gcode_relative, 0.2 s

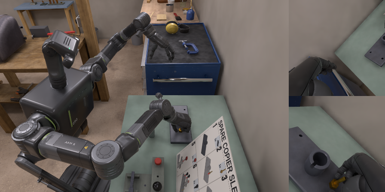R 569 129 853, -1 6 -100, 87 49 2, 14, tips 15 26 124, 15 68 125, 6 43 73, -10 40 66, -21 39 59. L 393 430 1058, 0 0 -100, -100 0 0, 96, tips 15 12 123, 21 -106 124, 4 -106 125, -13 -107 122, -28 -104 102. Base. Camera 644 -536 1617, -27 72 -64, 95 31 -6

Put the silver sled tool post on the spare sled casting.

T1 G91 G1 X0.2 Y0.0 Z19.3 A0.0 B0.0 C0.0 S15.8
T1 M100 (middle) 0.3 1.0 1.2
